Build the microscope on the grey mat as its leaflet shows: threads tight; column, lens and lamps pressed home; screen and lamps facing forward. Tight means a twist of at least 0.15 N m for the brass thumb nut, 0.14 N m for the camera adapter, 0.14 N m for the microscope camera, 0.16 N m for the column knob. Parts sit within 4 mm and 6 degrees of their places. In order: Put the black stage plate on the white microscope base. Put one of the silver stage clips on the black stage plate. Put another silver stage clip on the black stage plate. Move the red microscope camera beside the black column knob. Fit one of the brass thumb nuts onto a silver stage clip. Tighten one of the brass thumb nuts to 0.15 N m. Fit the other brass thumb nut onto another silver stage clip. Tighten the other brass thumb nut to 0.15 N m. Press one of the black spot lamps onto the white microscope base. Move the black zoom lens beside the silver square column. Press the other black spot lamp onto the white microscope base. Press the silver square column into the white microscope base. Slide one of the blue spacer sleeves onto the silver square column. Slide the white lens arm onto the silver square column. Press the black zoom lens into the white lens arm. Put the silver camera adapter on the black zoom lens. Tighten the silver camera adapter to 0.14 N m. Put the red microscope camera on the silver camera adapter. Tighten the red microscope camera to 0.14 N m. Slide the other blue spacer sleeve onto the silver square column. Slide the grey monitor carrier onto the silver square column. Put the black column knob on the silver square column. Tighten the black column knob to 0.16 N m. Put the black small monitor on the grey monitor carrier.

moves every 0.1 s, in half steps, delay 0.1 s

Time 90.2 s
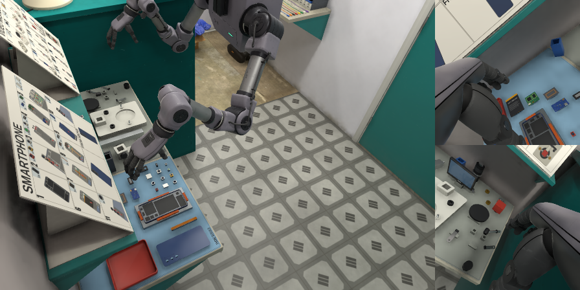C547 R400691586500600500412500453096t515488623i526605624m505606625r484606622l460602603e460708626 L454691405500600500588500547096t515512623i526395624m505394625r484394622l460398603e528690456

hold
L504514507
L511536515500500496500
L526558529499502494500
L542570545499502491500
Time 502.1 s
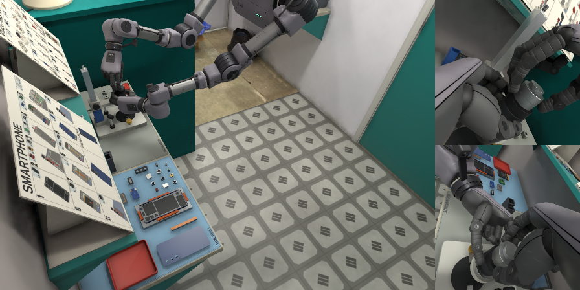C547 R406702521498600499515500401043t514518624i523576625m505576625r489540561l473537556e469673581 L406712519454523586588502547037t515479624i523427625m505427625r488457556l472460551e520673517

R498498501500412500500t501506500i500495500m500495500r500500505l500500504
R498498501500422500500t501505500i500495500r500500503l500500502
R497498499500434500500t500505500i499494500m500495500
R500498500500478500500t500504500i500495500m500495500
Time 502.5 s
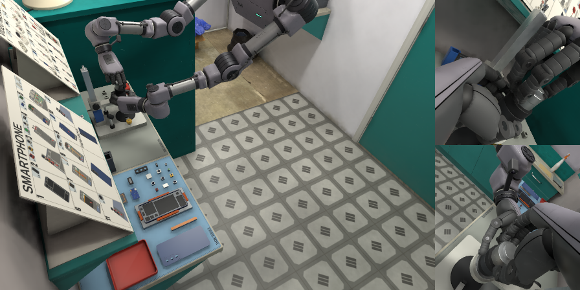C547 R406702521498600498568500427034t515522624i523571625m505572625r489540566l473537559e457654576 L406712519454523586588502547037t515479624i523427625m505427625r488457556l472460551e520673517

R502498499500532500500i500495500m500495500
R504504502499564498500t500499500i500499500m500495500 L503502501
R501502502499580498500t501503499i500498499m500499499
R501502502499590498500t502509499i500496499m500497499r500500498l500501498
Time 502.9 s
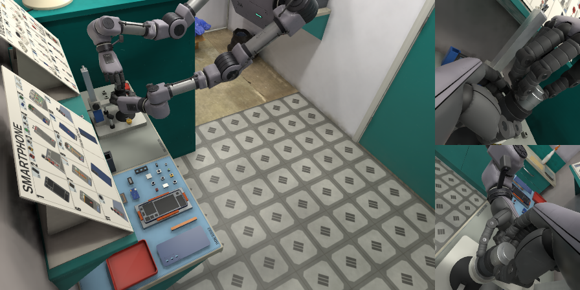C547 R406701520498600498536499407032t515522624i523570626m505569626r489540566l473537559e464668580 L406712519454523586588502547037t515479624i523427625m505427625r488457556l472460551e520673517

R501502502499592498500t502514497i499493498m500495497r500500497l500500497
R503502501499592498500m500494498
R503502501497596499500i499492498m500493498r500500497l500500498
R503502501497596499500t501508498i500495499m500495499
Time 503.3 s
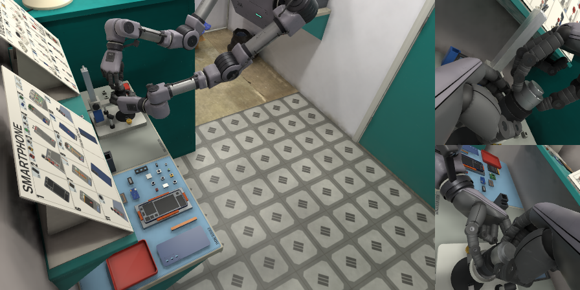C547 R406702520499600499468498405030t515525624i522569625m505569625r489540563l473537556e479680580 L407712519454523586588502547037t515479624i523426625m505427625r488457556l472460551e520673517

R503502501499594498500t500502500i500499500m500499500r500500501l500500501
R503502501500576500500t500499500i500501500m500501500
R503502501501508502500i500501500
R501502502501444502500t501499500i500501500m500501500
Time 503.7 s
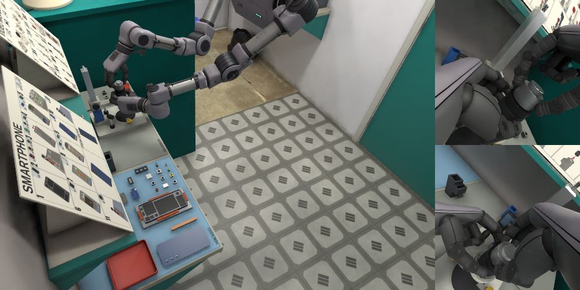C547 R407702520499600499432498427033t515523624i523571625m505571625r489540564l473537557e488682576 L407712519454523586588502547037t515479624i523426625m505426625r488457556l472460551e520673517

R498498504501416502500i500501500
R499498503501408502500t500496500i500504500m500503500
R500498500500408500500t500496500i500505500m500505500
R500498500500406500500i500503500m500504500
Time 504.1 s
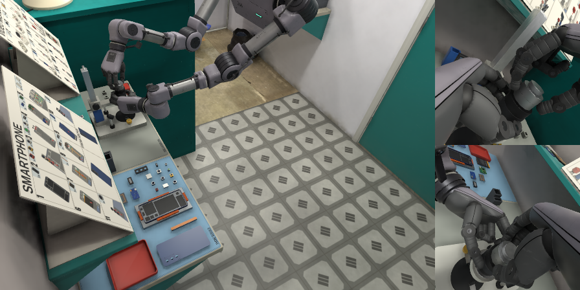C547 R406702520498600499491499400039t515521624i523574625m505574625r489540564l473537557e474678581 L407712519454523586588502547037t515479624i523426625m505427625r488457556l472460551e520673517

R498498501500406500500t500498500r500500501l500500501
R499498503500412500500t500503500i500497500m500497500r500500502l500500502
R498498501500420500500t500505500i500495500m500495500l500500502
R499498498500428500500i500495500m500495500
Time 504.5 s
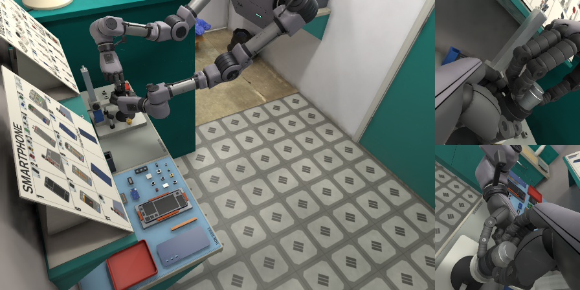C547 R406702521498600498555500416037t515522624i523573625m505573625r489540565l473537559e460662578 L407712519454523586588502547037t515479624i523426625m505427625r488457556l472460551e520673517

R500498500500446500500t500504500i500495500m500495500
R501498502500472500500t500499500i500495500m500495500
Ri500499500m500497500
Rt500504499i500498499m500498499
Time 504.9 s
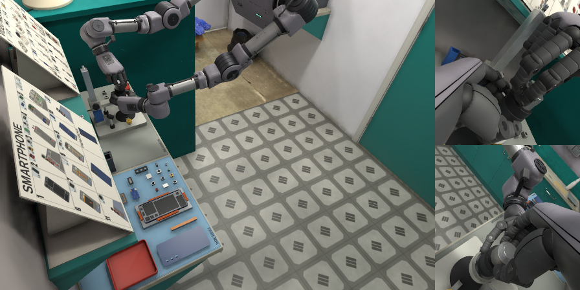C547 R406701521498600498574500433033t515522624i523570626m505569626r489540566l473537559e456650574 L407712519454523586588502547037t515479624i523426625m505427625r488457556l472460551e520673517

Rt500511498i500497499m500497498r500500498l500500498
R500502500502512499500i500495499m500495498r500500497
R500500500500538500500t501510498i500495499l500500497
R502500499500558500500i499494499m500494498r500500497
R503502501499572498500t501510498i499493499m500493498r500500497l500500498
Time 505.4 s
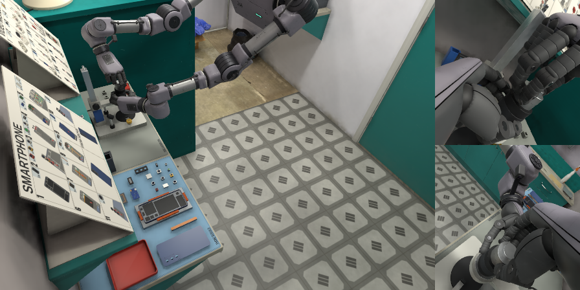C547 R406702521498600499560500420030t515524624i522569625m505569625r489540563l473537557e460661578 L407712519454523586588502547037t515479624i523426625m505426625r488457556l472460551e520673517

R500502500499584498500t502511498l500500498
R501502502497590499500r500500497l500500498
R500502500497592499500l500500498
R503502501499592498500r500501497l500501498
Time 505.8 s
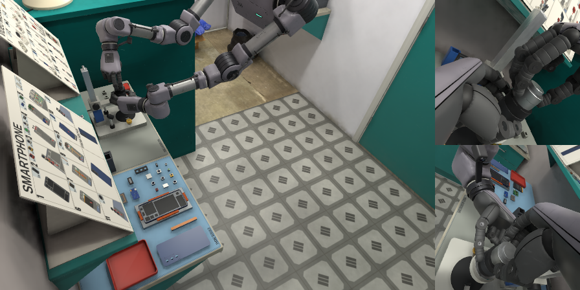C547 R406702520499600498501498400030t515525624i522569626m505569625r489540559l473537554e473677582 L407712519454523586588502547037t515479624i523426625m505426625r488457556l472460551e520673517

R502502499499592498500
R500502500500590500500t501505499i500497499m500497499r500500499
R501502502500590500500t501500500i500501500m500500499r500499502l500499501
R503502501501544502500t500499500m500501500r500499502
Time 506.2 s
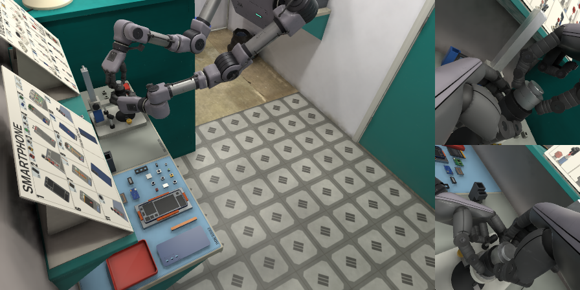C547 R406702520499600498437498422030t515524624i522570626m505569625r488541557l473538553e488682576 L407712519454523586588502547037t515479624i523426625m505426625r488457556l472460551e520673517

R502502499504470502500
R498502501503422501500t500498500i500501500m500501500
R499500503503410501500t500498500
R501500502501408502500t500495500i501506500m500505500r500500501l500500501
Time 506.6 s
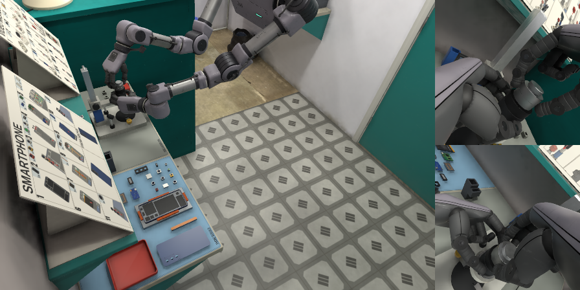C547 R406702521498600499457498410034t515523624i523572626m505571625r489540559l473537554e480681580 L407712519454523586588502547037t515479624i523426625m505427625r488457556l472460551e520673517

R500500500500406500500r500500504l500500503
R498498501500408500500i500503500m500503500r500500505l500500504
R498498501501406502500t500501500i500498500m500499500r500500506l500500505
R500498500500414500500t500505500i499494500m500495500
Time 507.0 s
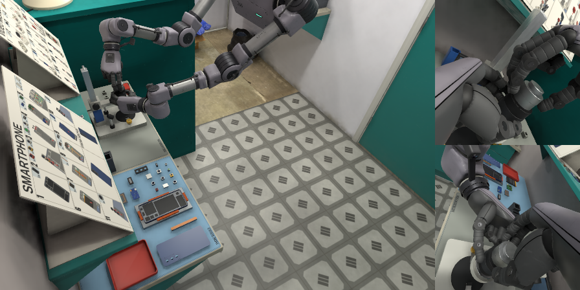C547 R406702521498600499525499403043t515519624i523576626m505576625r489540563l473537557e465669581 L407712519454523586588502547037t515479624i523426625m505427625r488457556l472460551e520673517

R499498498502426499500i499494500m500495500
R499500498502438499500t500504500i499493500m500495500 Lt504469490i500512498
R500498500500478500500t500504500i499493500m500495500
R501498502500532500500t499499500i500498499m500495500
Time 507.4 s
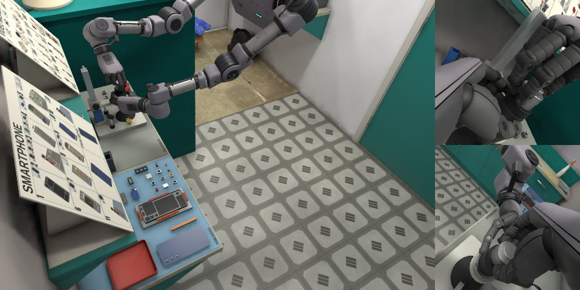C547 R406702520499600498570500428033t516523624i523570626m505570626r489540566l473537560e457654576 L406712519454523586588502547037t515479624i523426625m505427625r488457556l472460551e521673517

R504502502499562498500t499500500i500496499m500499500
R501502502499578498500t501505499i500494499m500497499r500500499l500500499
R499502503499586498500t502511498i499493499m500495498r500500497l500500498
R500502500497590499500t501513497i499491498m500493497l500500497
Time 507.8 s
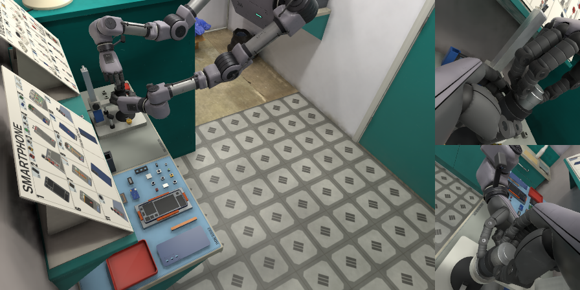C547 R406702520499600499528499404031t515523624i522568626m505569626r489540566l473537559e467672581 L407712519454523586588503547037t515479624i523426625m505426625r488457556l472460551e520673517

R500502500498592501500r500500497
R501502502500592500500r500500497l500500497
R501502502499594498500t501509498i499493498m500495498r500500498
R501502502499592498500t501503500i500498500m500498500r500500501l500500501
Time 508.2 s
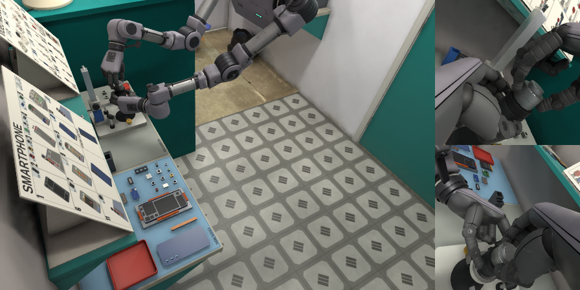C547 R406702520499600498461498408029t514524624i522568626m505569625r489540562l473537556e482681579 L407712519454523586588503547037t515479624i523426625m505426625r488457556l472460551e520673517

R501500502500580500500t500499500i500501500m500500501
R501500502501516502500m500501500
R501502502504448502500t500499500
R499502503504414502500t500498500i500500499m500500499
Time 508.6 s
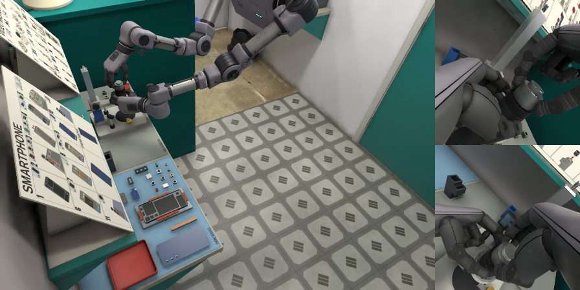C547 R406702520498600498435497424033t514523624i523570626m505571626r489540563l473537557e486682577 L407712519454523586588503547037t515479624i523426625m505426625r488457556l472460551e520673517

R500500500503406501500t500496500i500502500m500503500
R501500502502406499500t500494500i501506500m500506500r500500501
R499500503500406500500t500496500i501506500m500505500r500500502l500500501
R498498501500406500500i500504499r500500502l500500502
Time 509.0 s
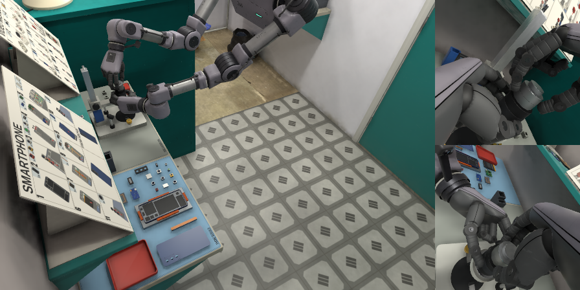C547 R406702521498600500498499400041t514519624i523574626m505575626r489540564l473537557e471675582 L407712519454523586588503547037t515479624i523426625m505426625r488457556l472460551e521673517

R500498500500408500500t501503500i500495499m500497499r500500502
R499498498500420500500t501506500m500494500
R499498498500430500500i500496500m500495500
R500498500500442500500t500504500i500496500m500495500
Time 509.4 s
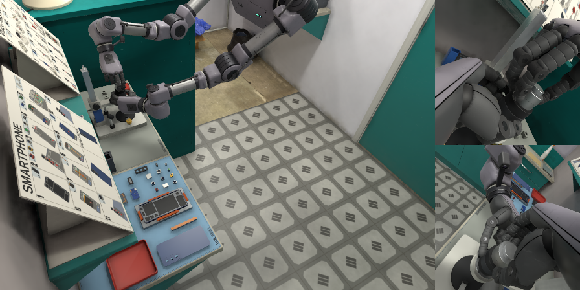C547 R406702521498600499558500418036t515522624i523572625m505572625r489540566l473537559e458657577 L407712519454523586588503547037t515478624i523426625m505426625r488457556l472460551e521673517

R500498500500466500500t500503500i500496500m500495500
Rt500503500m500499500
Rt500501500i500501500m500499500 Lt502470490i500513497
R501500502t500506499i500498500m500497499r500500499l500500499 Li500513497
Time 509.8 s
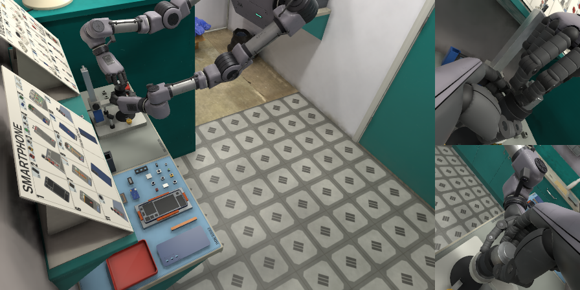C547 R406702520498600498574500433032t515523624i522569625m505570626r489540566l473537559e456650574 L407712519454523586588503547037t515478624i523426625m505426625r488457556l472460551e520673517

Rt500511498i500496499m500494498r500500497l500500497 Li500513497
Rt500512497i500494498 Li500512498m499516495
Rt501513497i499493498m500492497r500500497
R500500500500508500500r500500497l500500498
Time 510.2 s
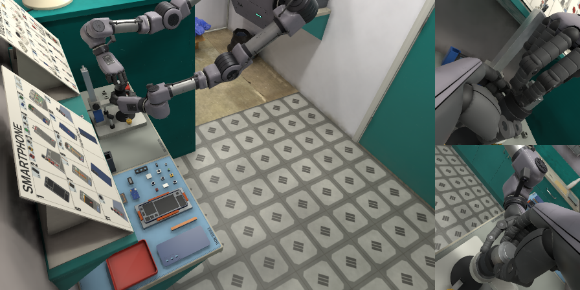C547 R406702521498600498574500432030t515525624i522569625m505570625r489540563l473537557e456650574 L407712519454523586588502547037t515479624i523426625m505426625r488457556l472460551e520673517

R500500500499532498500l500500498 Li500513497
R500500500499554498500r500500497l500500498 Li500513497
R502500499499570498500r500501497l500500498 Li500513497
R502500499499582498500 Li500513497
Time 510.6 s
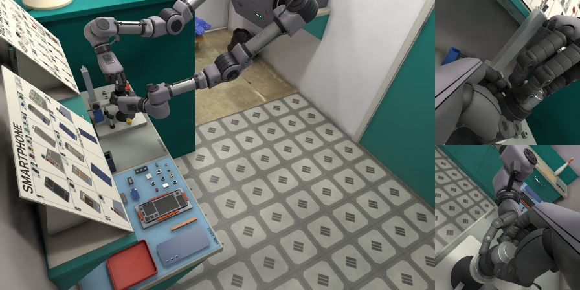C547 R406702521498600499551500414029t515525624i522569625m505569625r489540560l473537555e462665579 L407712519454523586588502547037t515478624i523426625m505426625r488457556l472460551e520673517

R502500499499588498500r500501497l500501498 Li500513498
R500500500497590499500 Li500513498
R500500500497590499500 Li500513497
R502500499499592498500t502512497r500501499l500501499 Li500513497
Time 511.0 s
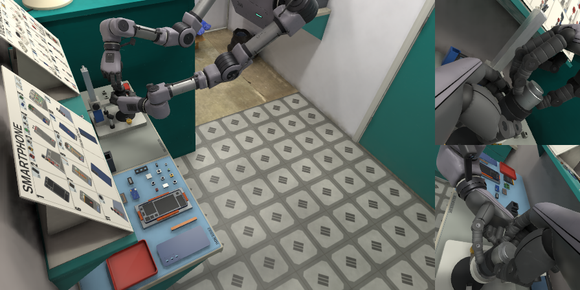C547 R406702520499600498488498401029t515525624i522569625m505569625r488541557l473538552e476679581 L407712519454523586588502547037t515478624i523426625m505426625r488457556l472460551e520673517

R500500500499592498500t501507499i500497500m500496499
R500500500500590500500t500501500i500499500m500499500r500500501l500500501 Li500512497
R502500499501556502500t500499500i500501500m500501500r500499501l500499501 Li500512497
R500500500503484501500 Li500513497
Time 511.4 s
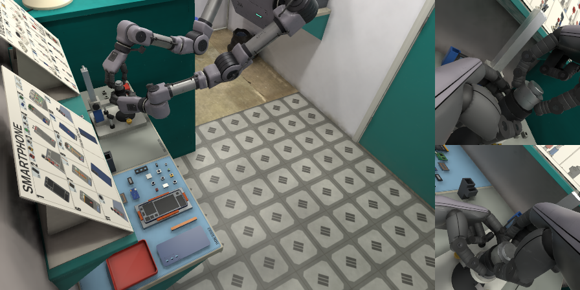C547 R407702520499600497429497429031t515524624i523570625m505570626r488542557l473539552e489682575 L407712519454523586588502547037t515478624i523426625m505426625r488457556l472460551e520673517

R499502503503430501500t500499500i500501500m500500499 Li500513498
R499500503503410501500t500499500m500501500
R502500499503406501500t500495500i500504500m500505500 Li500513498
R500500500500406500500i500505500m500505500r500499504l500500503 Li500513497m499516494
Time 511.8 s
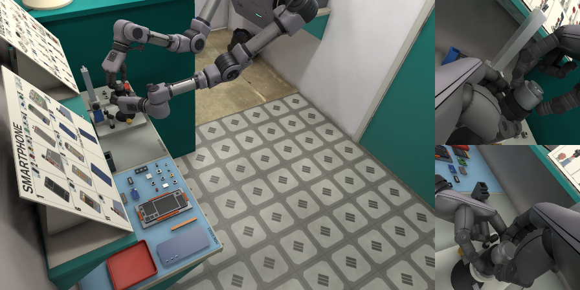C547 R406702521498600499471499404034t515523624i523572625m505572625r488541557l473538553e477679581 L407712519454523586588502547037t515478624i523426625m505426625r488457556l472460551e521674517

R500500500500408500500i500504500r500499506l500500505 Li500513497m499516494
R498498501500406500500t500498500i500501500m500501500l500499505 Li500513497m499516494
R500498500500410500500t500505500i500496500m500496500r500500506l500500504 Li500512498m499516495
R498498501500422500500i500495500m500495500 Li500512498m499516495
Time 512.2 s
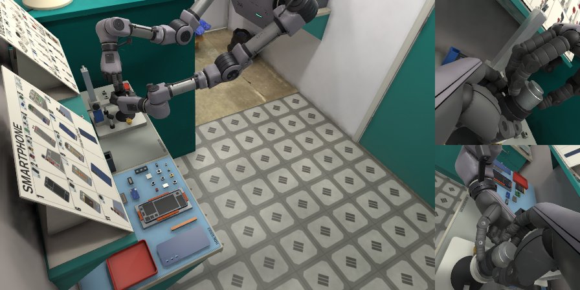C547 R406702521498600499538500408043t515519624i523576625m505576625r489540563l473537558e462665580 L407712519454523586588502547037t515479624i523426625m505426625r488457556l472460551e521673517

R499498498502432499500t500505500i500495500m500495500 Li500512498m499516495
R500498500502468499500t500504500i500495500m500495500 Li500513497
R500496500500522500500t500504500i500495500m500495500 Li500513497
R504502502499556498500t500499500i500499500m500495500 Li500512498m499515495
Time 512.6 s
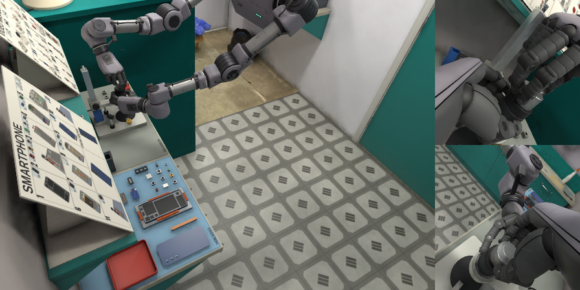C547 R406702520498600499567500425032t515524625i523570626m505570625r489540566l473538559e458657577 L406712519454523586588502547037t515479624i523427625m505427625r488457556l472460551e521674517

R503502501499574498500t501503499i500498499m500499499 Li500512498m499516495
R501502502499586498500t502509498i500496499m500497498r500500498l500500499 Li500512498
R503502501497592499500t502514497i500494499m500495498r500500497l500500497 Li500512497
R503502501497592499500m500494498 Li500512497m499516494
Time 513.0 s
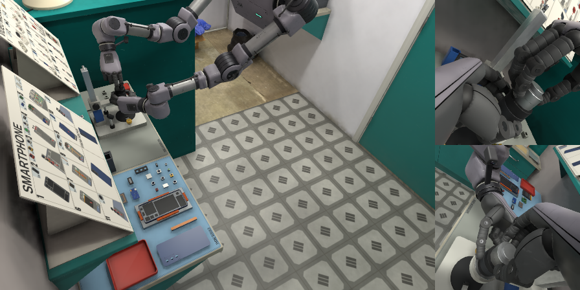C547 R406702521499600499516499401031t515524624i523570625m505570625r489540565l473538559e470675582 L407712519454523586588502547037t515479624i523426625m505427625r488457556l472460551e520673517

R502502499499594498500i499493498m500493498r500500497 Li500512497m499516494
R502502499499592498500t501510498i500494499m500494499l500500498 Li500512498
R502502499497594499500t501504499i500498499m500498499r500500499l500500499 Li500512498m499516495
R503502501500588500500t500499500i500501500m500501500r500500502l500500501 Li500512498m499516495
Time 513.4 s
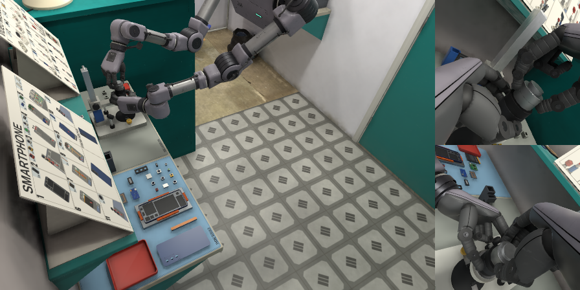C547 R406702520499600498449498414030t515525624i522569625m505569625r489540562l473538556e485682577 L407712519454523586588502547037t515479624i523426625m505427625r488457556l472460551e520673517

R503502501501530502500r500500502 Li500512498m499516495
R501500502501458502500t500499500i500501500m500501500 Li500512497
R499500503501420502500t500499500i500501500m500501500 Li500513497m499516494
R500500500501410502500t500497500i500502500m500502500 Li500513497m499516494
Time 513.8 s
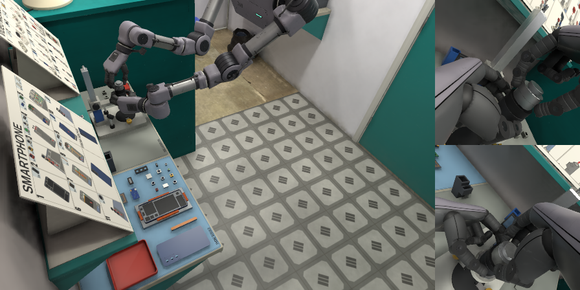C547 R406702521498600499446498416033t515524624i523572625m505571625r489540564l473538557e483682579 L407712519454523586588502547037t515479624i523426625m505427625r488457556l472460551e521674517

R500500500501406502500t500495500i500505500m500505500 Li500512498
R498498501500406500500i500504500m500504500r500500501l500500501 Li500512498
R498498501502410499500r500500502l500500502 Li500512498m499516495
R498498501502410499500t500502500i500499500m500499500l500500502 Li500512498m499516495
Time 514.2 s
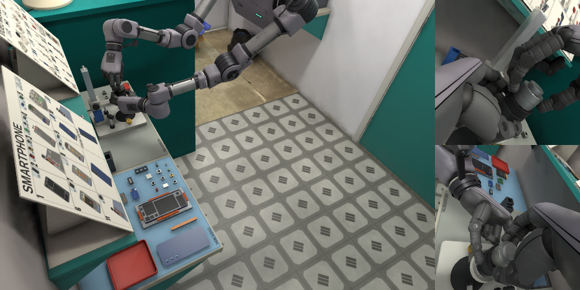C547 R406702521498600499512499401042t515519624i523576625m505576625r489540564l473538558e468672581 L407712519454523586588502547037t515479624i523426625m505427625r488457556l472460551e520673517

R498498501500416500500t500505500i500495500m500495500 Li500513498m499516495
R498498501500428500500 Li500513497m499516494
R500498500500438500500t500504500i500495500m500495500 Li500512497
R502496499500464500500t500504500i500495500m500495500 Li500513497m499516494
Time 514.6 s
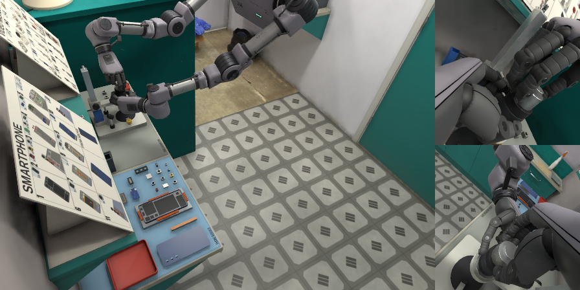C547 R406702521498600498566500425034t515523624i523572625m505572625r489540566l473538559e456653575 L407712519454523586588502547037t515479624i523426625m505427625r488457556l472460551e521673517

R502498499500488500500t500499500i500495500m500495500 Li500512498m499516495
Rt501500500i500499500m500499500 Li500512498m499516495
Rt501506499i500499499m500498499r500500499 Li500512498m499516495
Rt501512498i500497499m500497498r500500497l500500497 Li500512497
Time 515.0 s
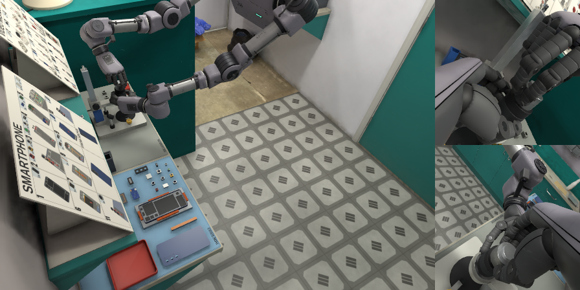C547 R406702520499600498574500433032t515522624i522569626m505569626r489540566l473538559e455649574 L407712519454523586588502547037t515479624i523426625m505426625r488457556l472460551e520673517

Rt501514497i500495499m500495498 Li500513497
R500502500500516500500r500500497 Li500513497
R500502500500542500500i499493499m500493498r500500497l500500498 Li500512498m499516495
R503502501499560498500l500500498 Li500512498m499516495
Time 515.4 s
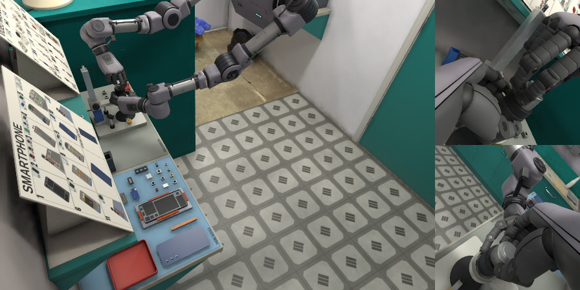C547 R406702521498600498568500426030t515525624i523570625m505569625r489540562l473538556e458657577 L407712519454523586588502547037t515479624i523426625m505427625r488457556l472460551e520673517

R503502501499574498500r500500497l500500498 Li500512498m499516495
R501502502499584498500 Li500513497m499516494
R502502499499590498500r500501497l500501498 Li500513497m499516494
R502502499499592498500 Li500513497m499516494
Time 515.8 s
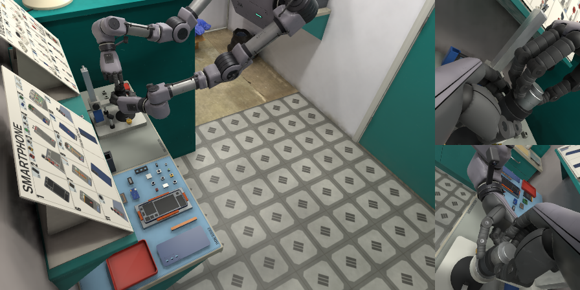C547 R406702521499600499517499401029t515525624i522569626m505569625r489540559l473538554e470674582 L407712519454523586588502547037t515479624i523426625m505426625r488457556l472460551e520673517

R502502499497592499500 Li500512498m499516495
R501502502497592499500t501511498i500495499m500494499r500501499l500501498 Li500512498m499516495
R501502502500592500500t501505499i500498499m500498499l500500499 Li500512498m499516495
R500502500500590500500t500499500i500499500m500500499r500500501l500500501 Li500513497m499516494
